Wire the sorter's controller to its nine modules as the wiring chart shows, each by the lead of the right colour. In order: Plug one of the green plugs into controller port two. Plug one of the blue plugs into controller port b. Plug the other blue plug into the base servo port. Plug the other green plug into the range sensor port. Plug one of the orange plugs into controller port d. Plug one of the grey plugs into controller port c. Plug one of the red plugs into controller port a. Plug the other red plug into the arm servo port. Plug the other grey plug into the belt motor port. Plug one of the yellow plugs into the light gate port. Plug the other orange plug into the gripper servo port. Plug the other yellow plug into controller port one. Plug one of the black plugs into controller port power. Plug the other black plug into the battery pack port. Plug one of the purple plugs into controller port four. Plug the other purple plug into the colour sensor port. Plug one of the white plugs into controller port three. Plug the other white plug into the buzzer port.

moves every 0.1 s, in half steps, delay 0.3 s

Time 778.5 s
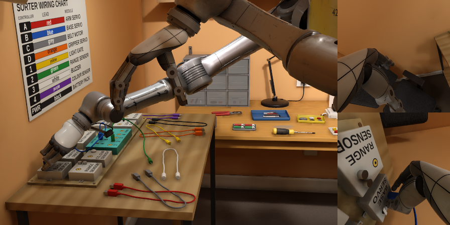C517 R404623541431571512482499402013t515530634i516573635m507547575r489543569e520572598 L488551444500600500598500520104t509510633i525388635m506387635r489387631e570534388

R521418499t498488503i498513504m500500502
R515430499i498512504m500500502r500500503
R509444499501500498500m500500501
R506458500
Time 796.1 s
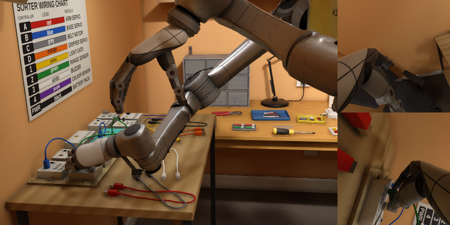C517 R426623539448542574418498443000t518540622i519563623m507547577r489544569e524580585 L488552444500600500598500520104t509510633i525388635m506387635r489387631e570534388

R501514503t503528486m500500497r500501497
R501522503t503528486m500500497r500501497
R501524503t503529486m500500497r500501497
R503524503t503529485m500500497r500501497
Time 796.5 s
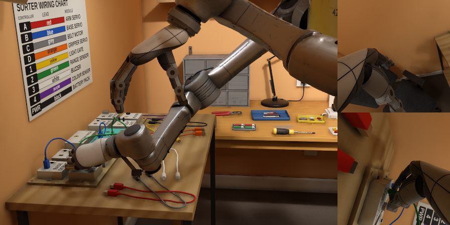C517 R426623539447542574418497443000t518540621i519562623m507547573r489544565e524581585 L488551444500600500598500520104t509510633i525388635m506387635r489387631e570534388

R503524503t503529485m500501497
Rt503529486r500501499
Rt503529486m500501499r500501499
Rt503529486
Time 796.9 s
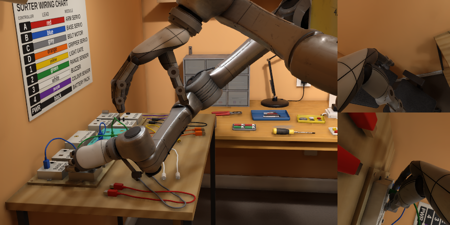C517 R426624539447542574418497443000t518541621i519562623m507547569r489545561e524581583 L489551444500600500598500520104t509510633i525388635m506387635r489387631e570534388

Rt503529486
Rt503529486 Li499500500m500505500r500501500
Rt503529486 Li496500500m499530495r499519501
Rt503529486 Li494500500m499557473r499551488
Rt503529486 Li493500500m500555455r500566456
Rt503529485 Lm501532453r501545445
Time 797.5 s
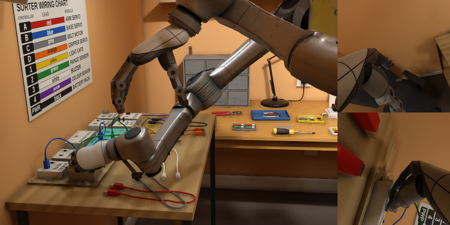C517 R426625539447542574418497443000t518540621i519562623m507548568r489546560e525581583 L489551444500600500598500520104t509510633i524387635m506391635r489388631e570534388

Rt503529485 Lm501510476r502518458
Rt503529485 Lm501503492
Rt503529486 Lm500500496r501501493
Rt503529486 Lr500499496
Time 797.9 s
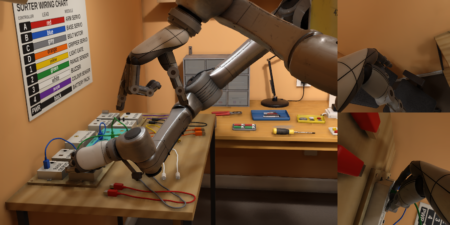C517 R426625539447542574418497443000t518540621i519562622m507548568r489546560e525581583 L489551444500600500598500520074t509510633i517388634m506452587r488456583e570534388

Rt502521491i504480489
R501516504t500506498i501494498
Rt500499500i500499500
Ri500501500
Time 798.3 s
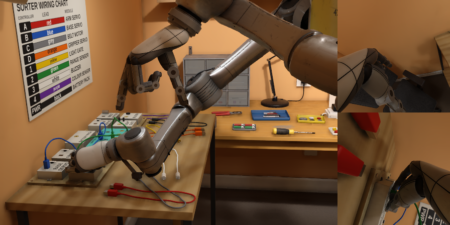C517 R426625539447542574418497443000t518540621i519562622m507548568r489546560e525581583 L489551444500600500598500520073t509510633i517388634m507453581r490457572e570534388

hold
Rt500500501i500502500
Rt500498500i500504500
Rt499496500i499505500
Rt499495501i499505501
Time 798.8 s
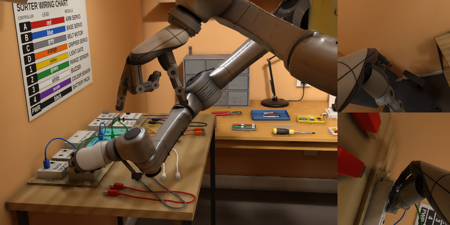C517 R426625539447542574418497443002t518538621i519563622m507548568r489546560e525581583 L489551444500600500598500520074t509510633i517388634m507453581r489457572e570534388

hold
R508510502t499495502
R515496492e497496497
R521474482497500497500i500501500
R520436477486500491500t499497501i500499500
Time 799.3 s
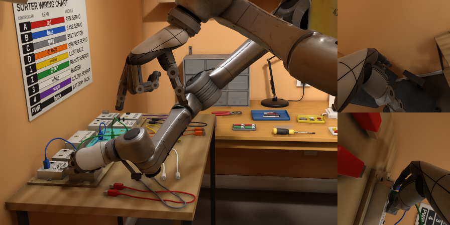C517 R426625539447542574418497443005t518536620i518568623m507548568r489546560e525581583 L488551444500600500598500520074t509510633i517388634m507453581r489457572e570534388

R522406484474502483500t500500501i500499500m500499505r500498504
R534398507468502477500i500500501m500498508r500499506
R545408529464502474500i500501500m500498508r500499507e494482570
R559428551464502474500i500501500m499500507r500499506e508492585
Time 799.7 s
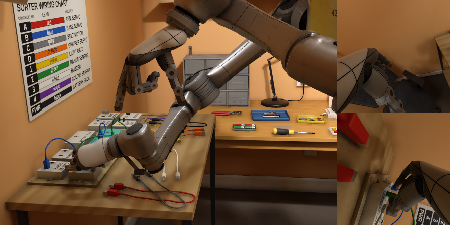C517 R428622536448544573418498443010t517532622i518569623m507548568r489546560e524580585 L488552444500600500598500520074t509510633i517388634m507453581r489457572e570534388

R567448564463502473500r500499505e521502591
R575462573463502473500t500499500e535508593
R576468577463502473500m500500502r500500502
R576470577463502473500m500500501
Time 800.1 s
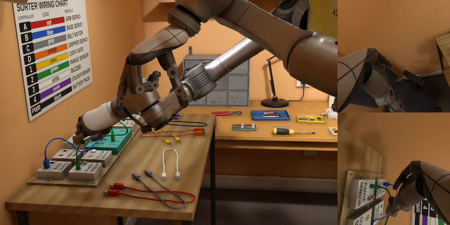C517 R438603539459570558417498444009t517533622i518569623m507546577r489544567e523577599 L488551444500600500598500520074t509510633i517388634m507453581r489457572e570534388

R576472577463504471500
R576474577465504472500
R576476577464502474500
R576476577463502473500
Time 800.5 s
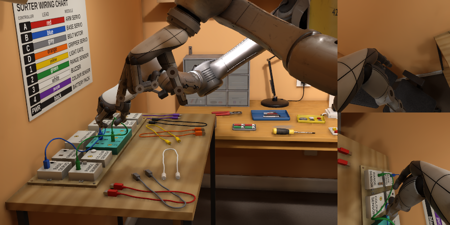C517 R453597553473589536417497444010t517532622i518570623m507546580r489544571e532579620 L488551444500600500598500520074t509510633i517388634m507453581r489457572e571534388

R576476577461502472500
R576476577463502473500
R576476575463502473500
R572478570464502474500
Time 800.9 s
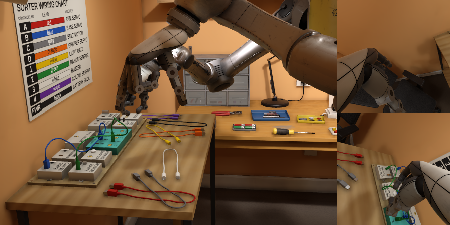C517 R467593565488598515416498446010t517532622i518570623m506547580r489544571e546580637 L488551444500600500598500520074t509510633i517388634m507453581r489457572e570534388

R566482563468502477500
R554486553473500481500
R541488541480500485500
R524492523489500490500
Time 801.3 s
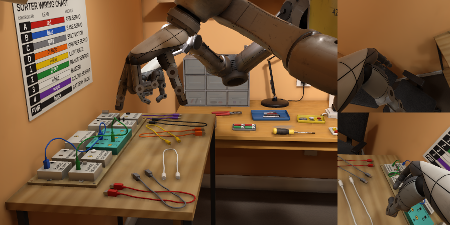C517 R485588581508599485415499447010t517532622i518570623m506547580r489544571e563579652 L488551444500600500598500520074t509510633i517388634m507453581r489457572e570534388

hold
hold
hold
hold
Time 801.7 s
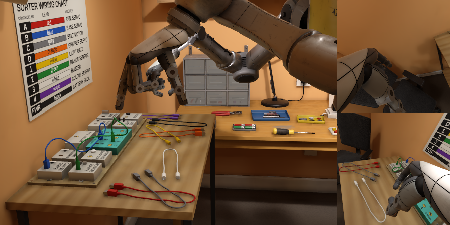C517 R494585589517594472415499448010t517532622i518570623m506547580r489544571e574578658 L488551444500600500598500520074t509510633i517388634m507453581r489457572e570534388

hold
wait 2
R501500498
B500499499
R503498499 B501493496
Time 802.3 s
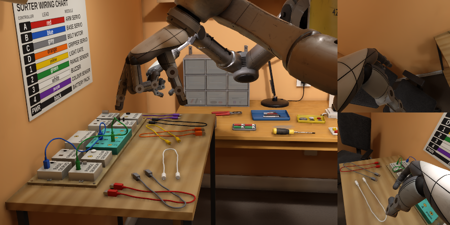C517 R494585589518594471415500448010t517532622i518570623m506547580r489544571e574577658 L488551444500600500598500520074t509510633i517388634m507453581r489457572e570534388

B503484491
B504473484
B505463478
B506453472
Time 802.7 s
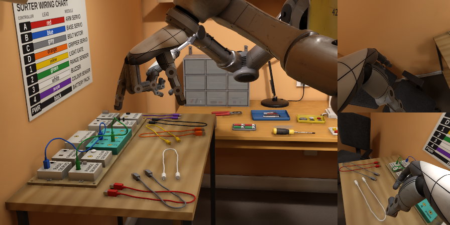C517 R494585591518594471414500448010t517532622i518570623m506547580r489544571e574578659 L487552446500600500598500519074t509510633i517388634m507453581r489457572e569534390

B507445468
B507439464
B508434461
B508431459
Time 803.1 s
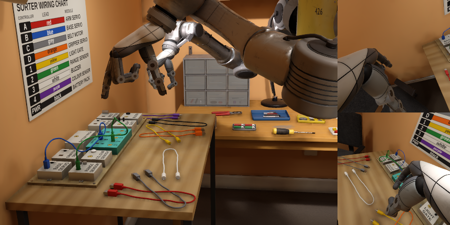C517 R493585616516594470411500454010t517532622i518570623m506547580r489544571e577577676 L476552472500600500599500513074t509510633i517388634m507453581r489457572e556534407

B508429458
B508430458
B508431459
B507435461
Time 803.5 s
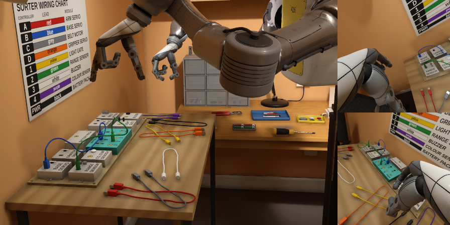C517 R495585652513594468407500463010t517532622i518570623m506547580r489544571e586577707 L464552510500600500600500503074t509510633i517388634m507453581r489457572e536534442

B507440464
B507448469
B506455473
B504464479
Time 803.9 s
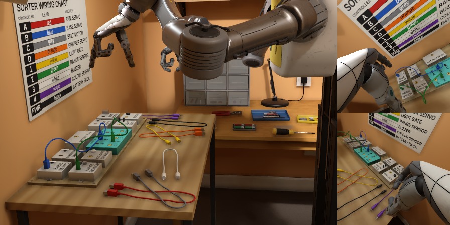C517 R503586700509594467403500475010t517532622i518570623m506547580r489544571e599578739 L454551564500600500599500490074t509510633i517388634m507453581r489457572e518534481

B503474485
B502486491
hold
hold
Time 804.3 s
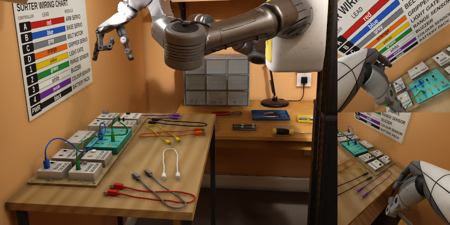C517 R510586726506594466402500482010t517532622i518570623m506547580r489544571e609578759 L452551593500600499599500483074t509510633i517388634m507453581r489457572e509534508

hold
hold
hold
hold
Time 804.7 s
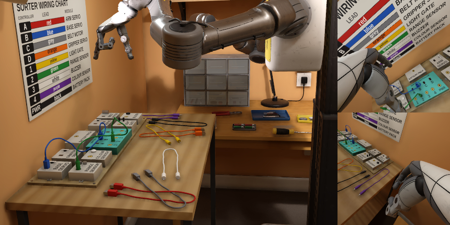C517 R512585728506594466401500483010t517532622i518570623m506547580r489544571e611578763 L452552596500600500598500482074t509510633i517388634m507453581r489457572e507534514

hold
hold
hold
hold
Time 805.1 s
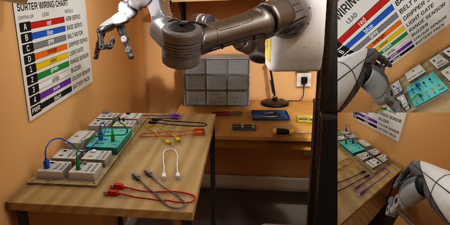C517 R512586729506594466401500483010t517532622i518570623m506547580r489544571e612578763 L452551597500600500598500482074t509510633i517388634m507453581r489457572e507534514

hold
hold
hold
hold
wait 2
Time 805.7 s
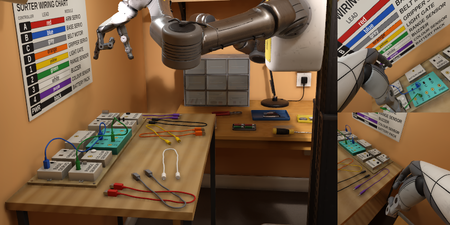C517 R512586728506594466401500483010t517532622i518570623m506547580r489544571e612578763 L452551596500600500598500482074t509510633i517388634m507453581r489457572e507534514

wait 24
L516518507506510500500t501497501i500505502
L530540518511522497500t501494501i500509502
L546562528519534494500t502491501i500512501
L553572532521540492500t502490500i500512500
L556580535524542491500t502491499i500509499
L555582539523542488500t502491500i500509500
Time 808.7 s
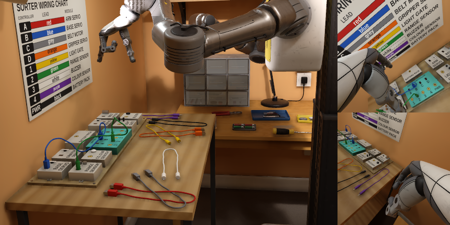C517 R512586728506594466401500483010t517532622i518570623m506547580r489544571e612578763 L455555598501600503597500475068t509507634i517392636m507453581r489457572e509537512

L556582541523544487500t502491500i500509500
L556584541522544484500t502490500i500510500
L555584539521544482500t502489500i500511500
L554582541519544481500t502490500i500511500
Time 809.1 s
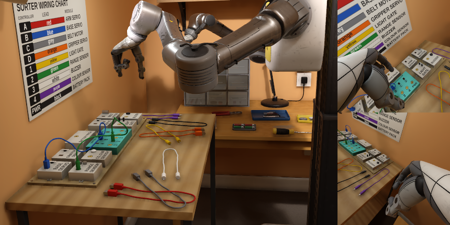C517 R512585728506594466401500483010t517532622i518570623m506547580r489544571e612578763 L465571606510598516586500448049t511495634i517407635m507453581r489457572e516550507

L553582543519544481500t501491500i499511500
L555584545517544480500t501493500i499511500
L553582545513542479500t501493501i500506500
L555582545512542477500t501492501i500504500
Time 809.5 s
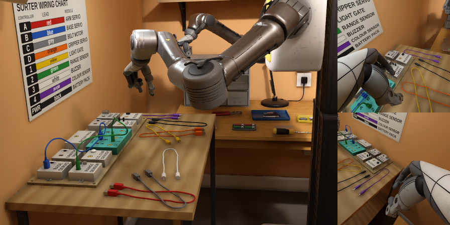C517 R512586728506594466401500483010t517532622i518570623m506547580r489544571e611578763 L477588615528593523565499424030t513482634i517420636m507453581r489457572e521560508

L557578546510544476500t500497499i501506498
L558574548507544477500t501484495i503519494m500500497r500500497
L559564551505540478500t501497500i499500500m500500499r500500499
L556552548504536480500t500493499i500503500
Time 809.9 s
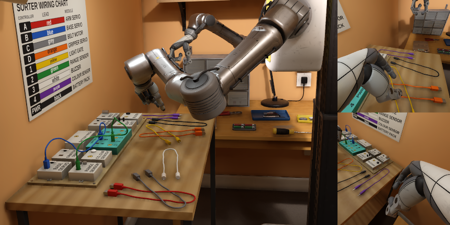C517 R512586728506594466401500483010t517532622i518570623m506547580r489544571e611577763 L489605624549585520539500408016t515473635i516429636m507453580r489457572e520569516

L550538540503530484500t501485496i502510496m500500498r500500498
L540524532502522488500t499503501i499494501m500500501r500500501
L524510518500512494500
hold
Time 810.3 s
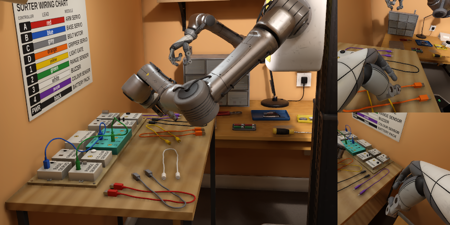C517 R511586728506594466401500483010t517532622i518570623m506547580r489544571e611577763 L501619634566575507511500401004t516465633i517436634m507453579r489457570e516577532

hold
hold
hold
hold
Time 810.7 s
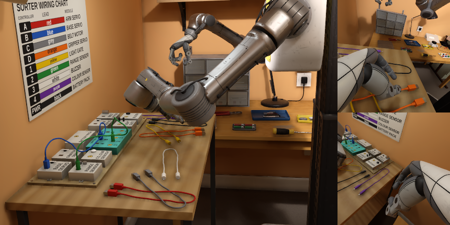C517 R512586729506594466401500483010t517532622i518570623m506547580r489544571e612577763 L507622639571571500500500400009t516467634i517432635m507453580r489457571e515580539

L503498497
hold
hold
hold
L536506499
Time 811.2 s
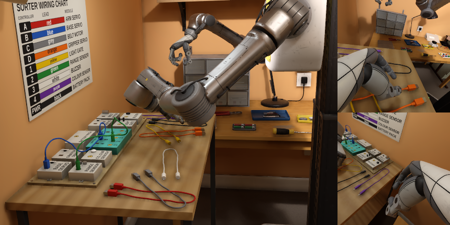C517 R512586729506594466401500483010t517532622i518570623m506547580r489544571e612578763 L507622638571571500500500400010t515468634i516431635m507453580r489457571e515580539

L568516499500502500500
L577530498
L561538499
L538540500
L515532499
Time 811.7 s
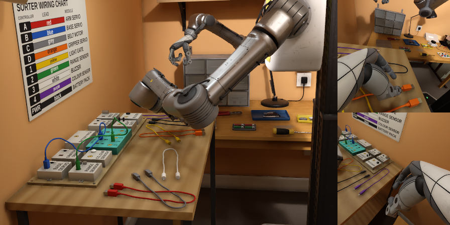C517 R511586729506594466401500483010t517532622i518570623m506547580r489544571e612578763 L513624638571571500500500400010t515468634i516431635m507453580r489457571e518582537

L505518497
hold
hold
Lt500496500i500502500
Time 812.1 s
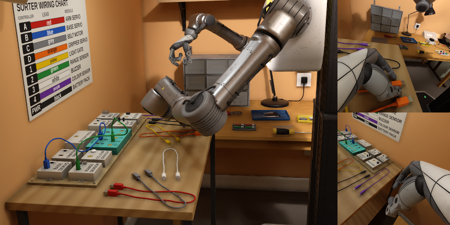C517 R512586729506594466401500483010t517532622i518570623m506547580r489544571e611578763 L522631638571571499499500400010t515468634i516431635m507453580r489457571e523587536

L501500498t501495500i500504500
Lt501495500
L501500498500500500500t501495500i501504500
Lt501495500i501504500
Lt501495500i501504500
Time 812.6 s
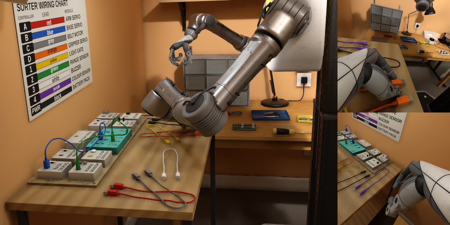C517 R512586728506594466401500483010t517532622i518570623m506547580r489544571e611578763 L522632638571571499499500400007t516466634i517433635m507453580r489457571e523587536

Lt501492498i501507498
Lt503475490i504523490m500500497r500500498
Lt505461479i507536479r500500497
Lt505461478i505538477m500500496r500500497
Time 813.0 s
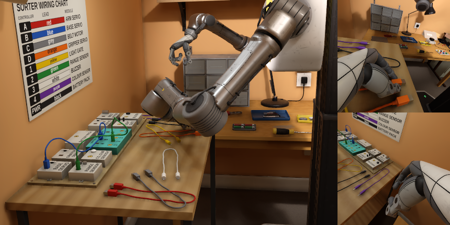C517 R512586728506594466401500483010t517532622i518570623m506547580r489544571e611578763 L522632638571571499499500400002t516463635i517436636m507453580r489457571e523587536

L501494498t503469485i501531483m500500497r500500497
L501486498t503477490i503523489m500500497r500500497
L501476498t502482493i502518492m500500497r500500497
L503464499t502481493m500500497r500500497
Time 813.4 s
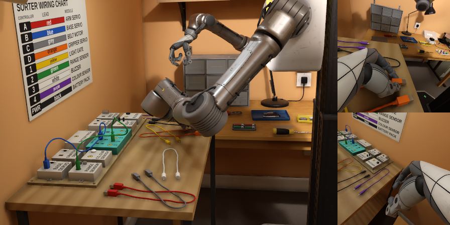C517 R512586729506594466401500483010t517532622i518570623m506547580r489544571e611578763 L522632638571571499499500400000t517460634i519438635m507453577r489456568e523587536

L503458499t502480493m500500497r500499497
L503460499t502481493m500500497r500499497
L501472496t502480493m500500497
L501486496t502480493m500500497r500499498
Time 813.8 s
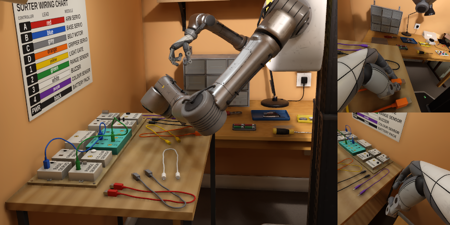C517 R512586728506594466401500483010t517532622i518570623m506547580r489544571e611578763 L522628638571571499499500400000t517461634i517437635m507452573r489456565e522585535

Lt502480493m500499497
Lt502480493r500499499
Lt502480493r499499499
L499488497501496504500t502480492
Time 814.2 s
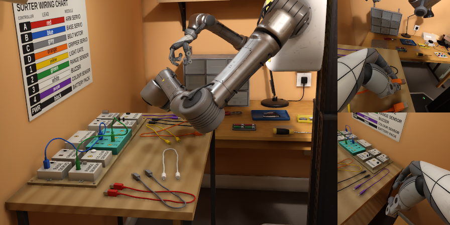C517 R512586728506594466401500483010t517532622i518570623m506547580r489544571e611578763 L522622638571571499499500400000t517461634i517438635m507452570r489455562e520583534

L493468496500488513500t502480492
L486446491498478525500t502480492
L481430487496472532500t502481493
L471424486495468536500t502478491i504521491
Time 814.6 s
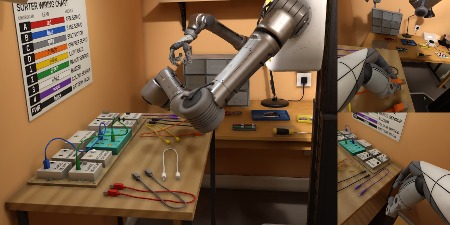C517 R512586729506594466401500483010t517532622i518570623m506547580r489544571e611578763 L521621638569572501501500400000t517461634i517438635m507451568r488454560e520583533

L458428486494466538500t503474489i505525489
L446442485492464537500t503470486i505529486
L436460483488464538500t504466483i506533482
L430476483486464537500t505463480i508536479
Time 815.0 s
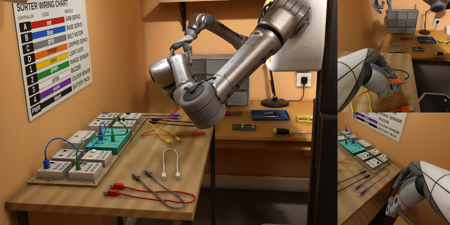C517 R512586728506594466401500483010t517532622i518570623m506547580r489544571e612578763 L515608637550586510522499402000t517461634i518438635m507451568r488454560e520577524

L427488485484466537500t505460477i508539475
L425496484481466534500t505460478
L423500483477464532500t505460478
L421502485474464534500t505460478
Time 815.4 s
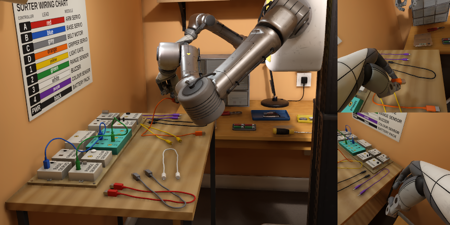C517 R512586728506594466401500483010t517532622i518570623m506547580r489544571e611578763 L502601634526596512543500410000t517460634i518438635m507451568r488454560e519573521

L422502487472464533500t505460478
L420502487471464531500t505460478
L420502489468464527500t505460478
L420502489467464525500t505460478
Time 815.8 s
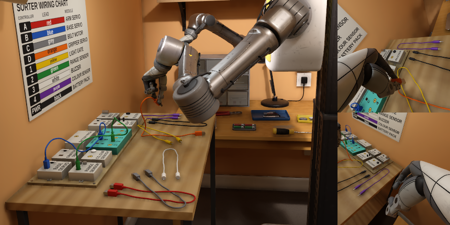C517 R512586728506594466401500483010t517532622i518570623m506547580r489544571e611578763 L483600630498600499566500425000t517460634i517438635m507451568r488454560e516574526

L420502489465464524500t505460478
L418506488463464522500t505460478
L418508488462464519500t505460478
L418516488463466517500t505460478
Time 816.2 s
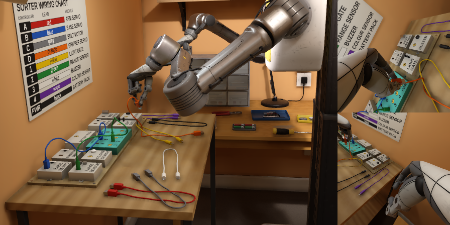C517 R512586729506594466401500483010t517532622i518570623m506547580r489544571e611577763 L466600627484596476583500445000t517460634i517438635m507451568r488454560e509572538

L420528489464468514500t505460478e475476584
L432546488469472511500t505460478
L451560490477480507500t505460478
L469562492484488505500t505460478
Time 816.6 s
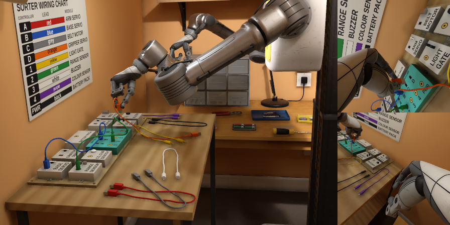C517 R512586729506594466401500483010t517532622i518570623m506547580r489544571e611577763 L448602624482584449594500467000t517460634i517438635m507451568r488454560e503568554

L485554493489492503500t505460478
L496536494493496502500t505460478
L501518496t505460478
Lt504466483i507534481r500499500
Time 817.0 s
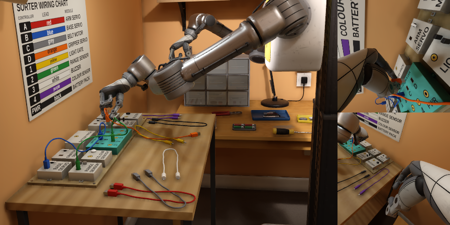C517 R512586729506594466401500483010t517532622i518570623m506547580r489544571e611577763 L439613623486574434598500480000t517460634i517438635m507451568r488454560e502568567

Lt502474488i505527487m500499498r500499499
L501500498t501481493i503520492
Lt501482493i503519492m500500499
Lt501482493m500501501
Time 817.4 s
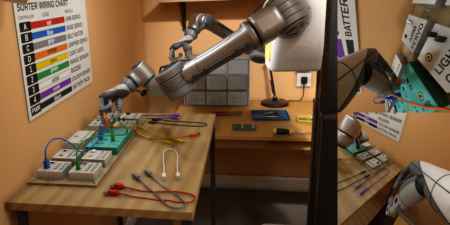C517 R512586728506594466401500483010t517532622i518570623m506547580r489544571e612577763 L438616622487573433598500481000t517460634i517438635m507451568r488454560e503569570

Lt501481493r500500501
L503500497499502502500t501481493
L505504497498504506500t501481493
L505506497t501481493
L503506499t501481493
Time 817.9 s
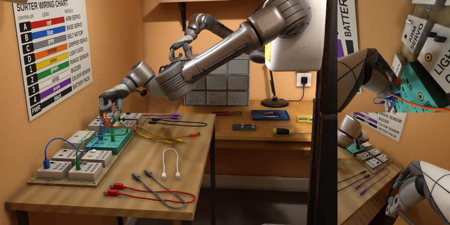C517 R512586729506594466401500483010t517532622i518570623m506547580r489544571e612578763 L438617623487573433598500481000t517461634i517438635m507451567r488453559e503569570

L501508498t501481493
L501508498t501481493
L501510496t501481493
L501510496t501481493
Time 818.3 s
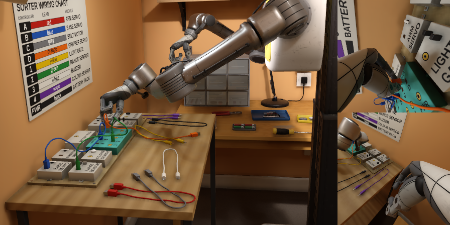C517 R512586728506594466401500483010t517532622i518570623m506547580r489544571e612578763 L439618622484572432598503479000t517461634i517438635m507451567r488453560e503570569

L501514496t501480493m500500501
L501520496t502476490i505524489
L502522494t502471487i505528486
L502520492t503467484i506532483
